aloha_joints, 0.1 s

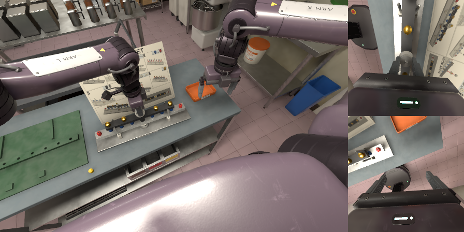R joints 123 68 -123 114 -83 10 149, 419 -332 1022, -1 0 -100, -26 -97 0, 110. L joints 96 0 -111 70 -72 12 68, 518 -33 937, 0 0 -100, 100 -4 0, 31. Torso joints 779. Base. Camera 120 -31 1476, 49 -20 -85, -39 -92 0
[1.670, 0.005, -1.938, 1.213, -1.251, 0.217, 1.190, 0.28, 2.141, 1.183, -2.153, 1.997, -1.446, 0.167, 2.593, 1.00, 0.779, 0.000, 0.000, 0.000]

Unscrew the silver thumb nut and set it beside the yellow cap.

[1.676, 0.008, -1.936, 1.217, -1.257, 0.220, 1.661, 0.00, 2.148, 1.181, -2.148, 1.997, -1.455, 0.175, 2.595, 1.00, 0.775, 0.000, 0.000, 0.000]
